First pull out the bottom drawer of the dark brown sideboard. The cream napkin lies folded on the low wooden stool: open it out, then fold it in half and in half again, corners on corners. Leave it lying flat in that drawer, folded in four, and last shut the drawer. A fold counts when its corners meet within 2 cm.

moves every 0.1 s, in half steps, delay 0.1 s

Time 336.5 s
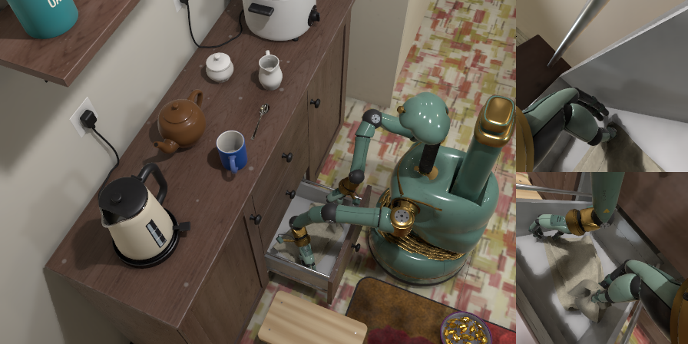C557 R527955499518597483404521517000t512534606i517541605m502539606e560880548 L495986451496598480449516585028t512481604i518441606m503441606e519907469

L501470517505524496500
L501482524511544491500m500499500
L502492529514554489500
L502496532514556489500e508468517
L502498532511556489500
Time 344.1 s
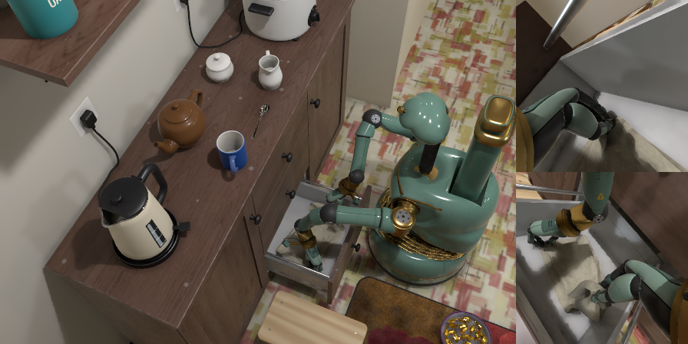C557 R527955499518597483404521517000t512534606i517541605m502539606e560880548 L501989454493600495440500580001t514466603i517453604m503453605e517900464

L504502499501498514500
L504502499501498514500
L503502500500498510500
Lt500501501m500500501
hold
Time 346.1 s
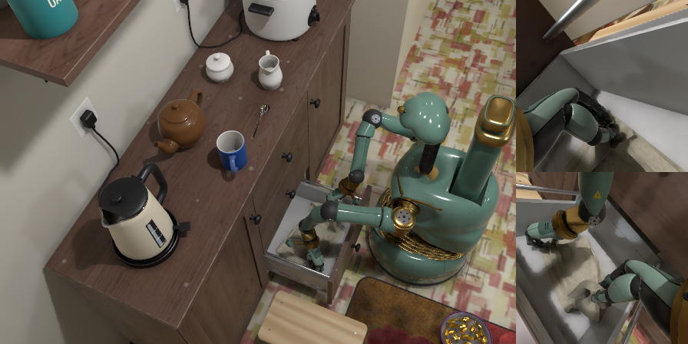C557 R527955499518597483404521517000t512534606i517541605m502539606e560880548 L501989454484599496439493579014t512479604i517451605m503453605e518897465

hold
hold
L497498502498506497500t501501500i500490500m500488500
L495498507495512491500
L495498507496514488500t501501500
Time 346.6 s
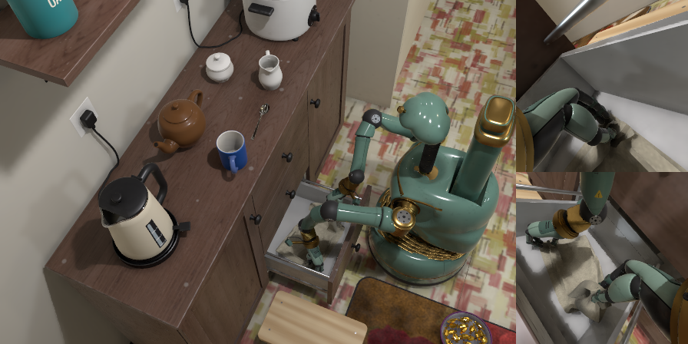C557 R527955499518597483404521517000t512534606i517541605m502539606e560880548 L500988454486599495441496581020t512480604i517447605m503447605e518897465

L495498507496512488500
L497498502497508492500
hold
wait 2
L502500499
L505500496
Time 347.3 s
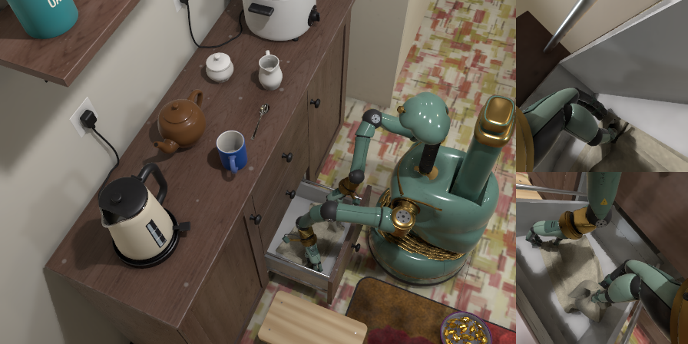C557 R527955499518597483404521517000t512534606i517541605m502539606e560880548 L500988455492599493447502585027t513480604i517441605m503441605e518899467

L508500494
L509500493
L509500493
L508498494
hold
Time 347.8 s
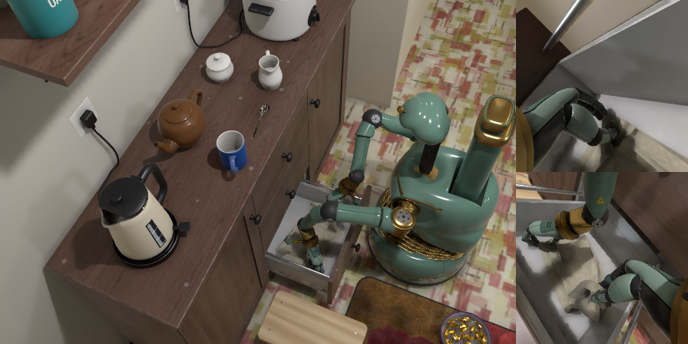C557 R527955499518597483404521517000t512534606i517541605m502539606e560880548 L501988453492599493447502585027t513480604i517441605m503441605e518899466

hold
hold
L500496500
L497492500
L494492502
L492494506
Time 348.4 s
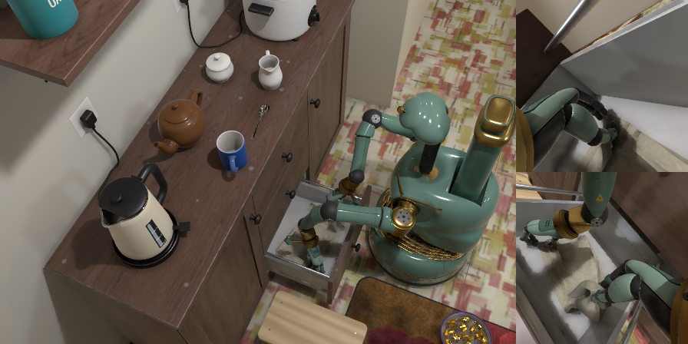C557 R527955499518597483404521517000t512534606i517541605m502539606e560880548 L501988453492599493447502585027t513480604i517441605m503441605e518898466

L493498508
L493502508
L497506505
L500506503
L501504502
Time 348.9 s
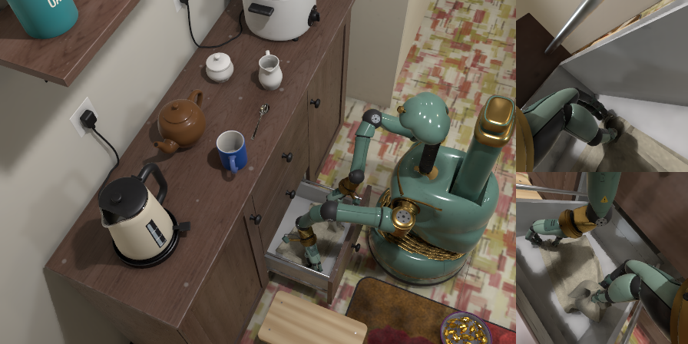C557 R527955499518597483404521517000t512534606i517541605m502539606e560880548 L500988455492599493447502585027t513480604i517441605m503441605e518899466

hold
hold
hold
L500502500498500504500
L501506502497500510500
L503506500498500507500
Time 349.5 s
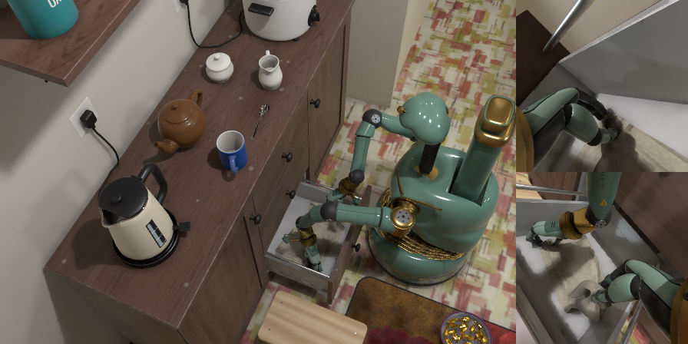C557 R527955499518597483404521517000t512534606i517541605m502539606e560880548 L499989455491599493447502585027t513480604i517441605m503441605e518900467

L501504502
hold
hold
L500504503t500496500i500503500m500503501
Lt500495500i500504500
L498504504t500495500m500504500
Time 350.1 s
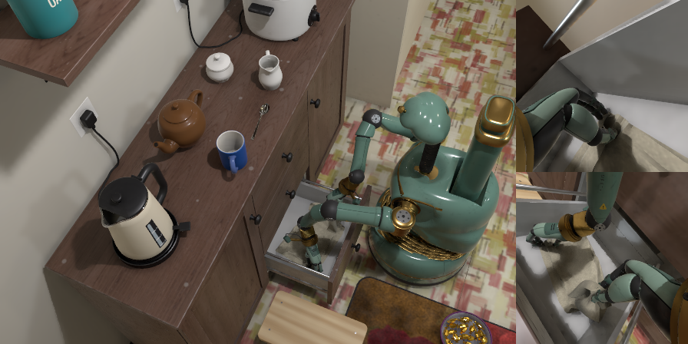C557 R527955499518597483404521517000t512534606i517541605m502539606e560880547 L499989455488599491447501585026t513480604i517442605m503441605e518900468

L497504505t500496500i500504500m500504500
L498504507t500496500i500504500m500504500
L499504506t500496500i500504500m500503501
L498504504t500497500i500504500m500503501
L498504504t500497500i500504500m500503501
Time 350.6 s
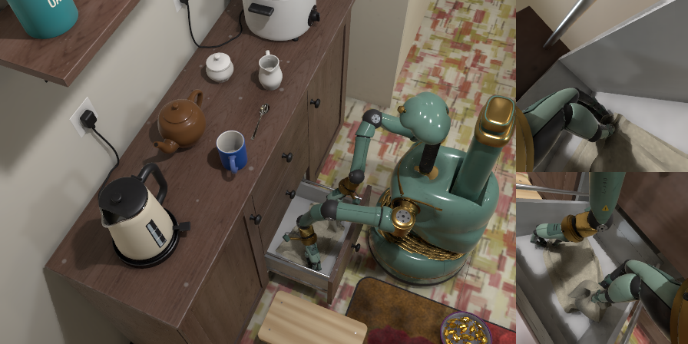C557 R527955499518597483404521517000t512534606i517541605m502539606e560880547 L499989456488599491447501585012t513472604i517448605m503447604e518901468

L498504504t500496500i500504500m500504501
L499504506i500504500m500504501
Lt500496500i500505500m500504501
L500504503t500496500i500505500m500504501
L498504504t500495500i500505500m500504501
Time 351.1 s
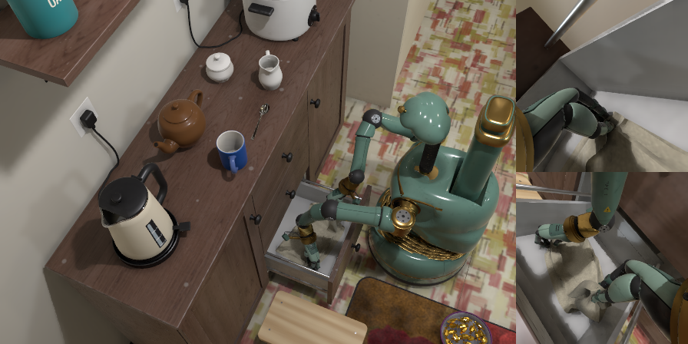C557 R527955499518597483404521517000t512534606i517541605m502539606e560880547 L498989457488599491447501585002t513468604i517454605m504453605e518901469

Lt500495500i500506499m500504501
Lt500494499i500507498m500504500
Lt500495499i500504499m500501500
Lt500490497i500507498m500502499
Lt501486495i499510496m500503498
Lt501485495
hold
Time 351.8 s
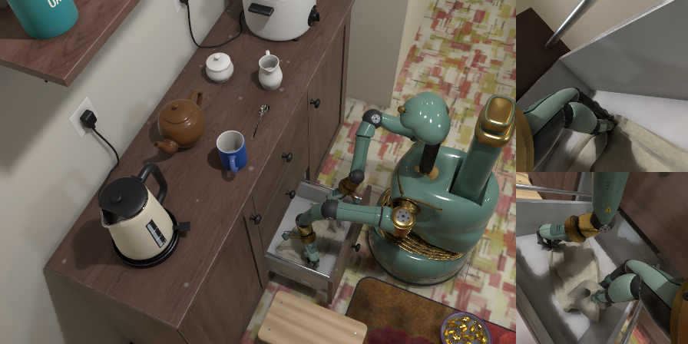C557 R527955499518597483404521517000t512534606i517541605m502539606e560880547 L498989457488599492447501585000t513467605i518455606m503457605e518901469

hold
L500498500498504501500
R498498501 L501488502496508501500
R500496503500500503500 L501468502492516499500
R501496504 L502450503488524497500t500489496i499509497m500503499e509462524
R500496503500502503500 L502448503486532501500t500492498i499507498m500502500e514458534
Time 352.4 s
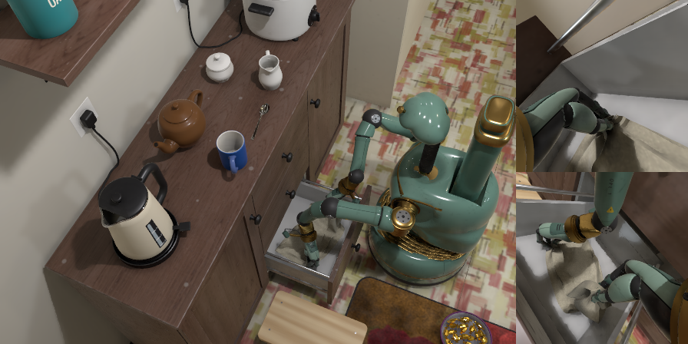C557 R526955499517597483404520517000t512534606i517541605m502539606e560880548 L498986458488599489453504588000t513466605i518455606m503457605e519898470

R500498503498502504500 L500460503487540503500t500492497i499508497
R500498503 L498468501487544503500
R498498504500502503500 L500470503488546504500t500490497
R498496504500502503500 L500470503488546504500t500491498
R500496503498502504500 L500470503488544504500t500490497
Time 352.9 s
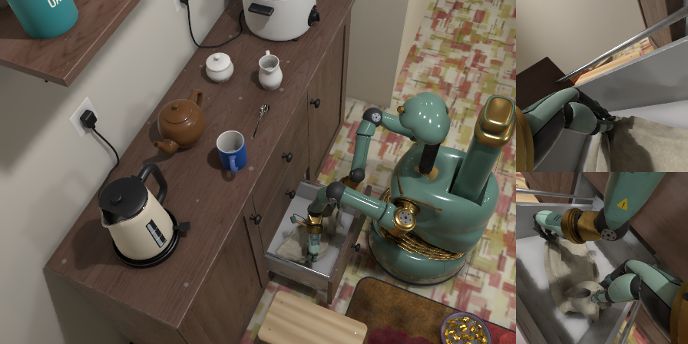C557 R526954500515597482403518518000t512534606i517541605m502539606e561879548 L497975458480597484488514598000t513467605i519456606m503457606e524887479

R500498503 L498470504488544504500i498508497m500503498
R498498504 L497470502490546503500m500502498e525478526
R498498504500502503500 L496464501492546503500t500492498i499507498m500502499e517470505
R500498503498502504500 L494458502497546505500t501491497i500508497e513460490
R500496503 L492454506499546506500t501490497i499509497e515460490
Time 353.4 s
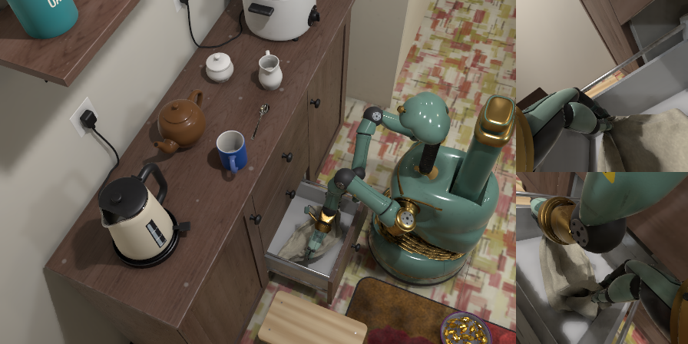C557 R525954501512597481403516520000t512534606i517541605m502539606e561879549 L496966459470594486530524592000t512466605i518455606m503457605e531879486

R500496503500500503500 L492454506501548504500t501491497i499508497m501502499
R500498503498502504500 L492454503500548503500t501490497
R501498504498502504500 L492454503500546503500t501490497
R498496504 L491454505501546504500t501489497m500502499
R498496504500502503500 L492452506501548504500t501490497i499506498e511460453
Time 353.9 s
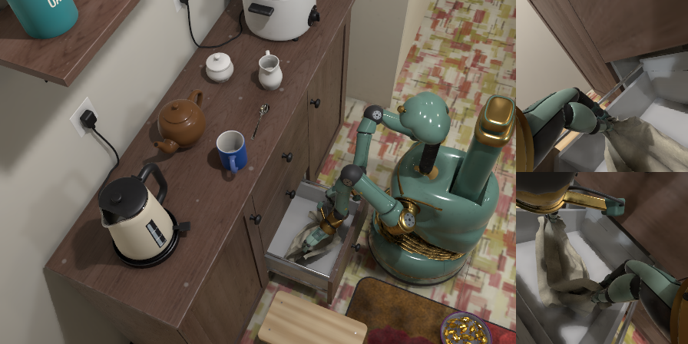C557 R525953502509597479403513521000t512534606i517541605m502539606e561878550 L494954460464593501566525571000t512467606i518457606m504458605e535867481

R500496503500502503500 L493450508498548501500e518456448
R500496503500502503500 L492446509497548500500e527452441
R498498504498500504500 L492444509497548500500i499506498e534452433
R498498504498500504500 L493444508496548498500e541456427
R500498503500502503500 L495448507496544498500e541466429
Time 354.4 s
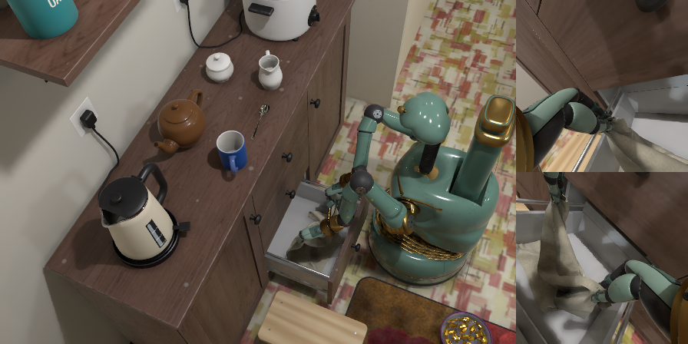C557 R524952503506597478403511522000t512534606i517541605m502539606e562878551 L492940463467593516590526535000t512467606i518457606m503458605e542854465

R500498503 L497458505497536500500
L497470505498526501500
R501498502498500501500 L498478504498516501500
R501498502 L500486500498508501500
L500494500498504501500
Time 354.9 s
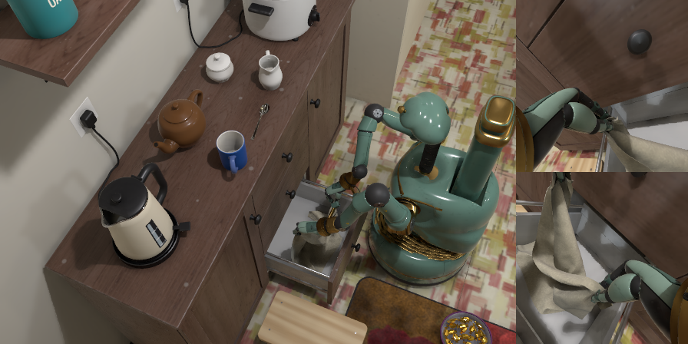C557 R524952503504597478403510522000t512534606i517541605m502539606e562878552 L491930464473594523596526507000t512467606i518457606m503458605e551848451

hold
hold
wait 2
L501500502
L502500503
hold
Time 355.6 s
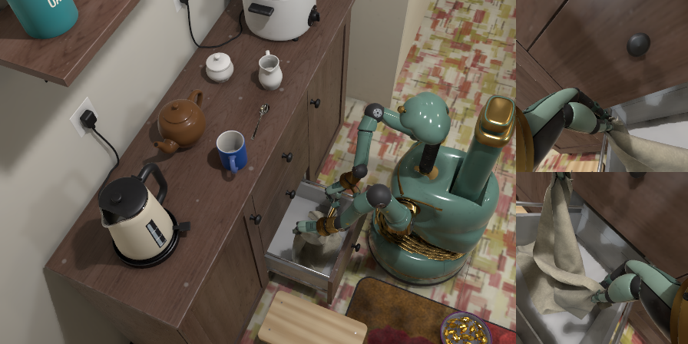C557 R524951503504597478403509522000t512534606i517541605m502539606e562878552 L491929465474594523596526505000t512467606i518457606m503458605e551848450

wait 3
L500498500
R500494500 L500494500
R500488500e497494502 L501486502e498490497
R501482502e497486502 L501480502e493480498
R501476502e497478500 L501474502e493474501
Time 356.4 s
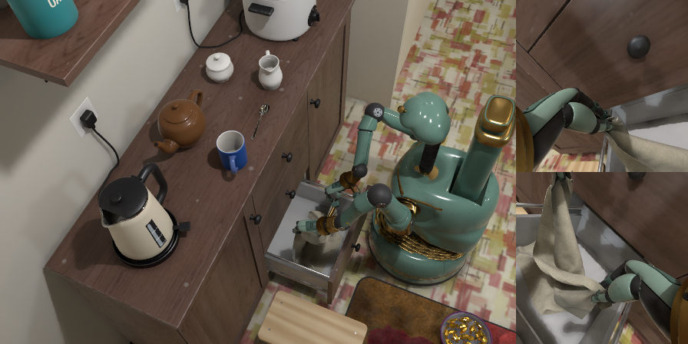C557 R524950503504597478403509522000t512534606i517541605m502539606e562877552 L491928465474594523596526505000t512467606i518457606m503458605e552847450

R501470502e499472498 L502470499e496470501
R502462499e499466498 L502462499e497464500
R502456499e500460500 L501456502e499460498
R501452502e500456500 L501452502e502458499
R501450502e503454500 L500450500e504456499
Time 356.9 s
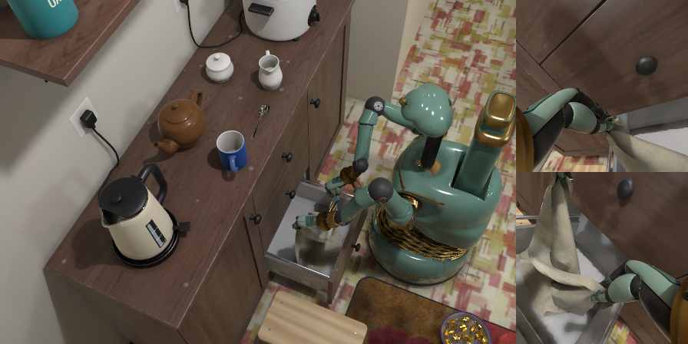C557 R524941503504597478403509522000t512534606i517541605m502539606e562868553 L491918465474594523596526505000t512467606i518457606m503458605e552838450

R500452500e500458500 L502452499e503458500
R502458499e499462498 L503458500e498460501
R503462500e499464498 L501460502e496462501
R501462502e499464498 L501460502e496462501
R501460502e499462498 L502458499e497460500
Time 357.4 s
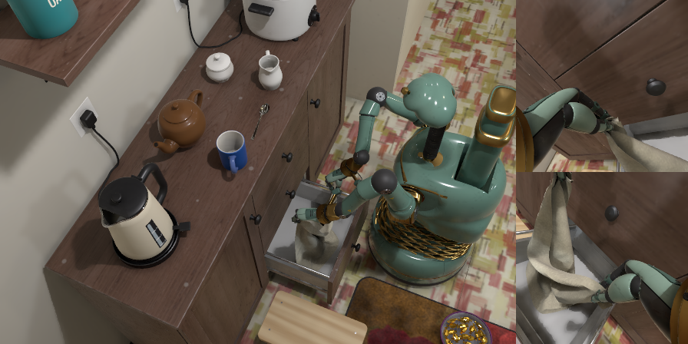C557 R524928503504597478403509522000t512534606i517541605m502539606e563856553 L491906465474594523596526505000t512467606i518457606m503458605e553826450

R501458502e499462498 L502458499e497460500
R503460500e499462498 L501460502e494462499
R502460499e499462498 L501458502e497460500
R500460500e499462498 L501458502e496460501
R501460502e497464500 L502460499e493462501
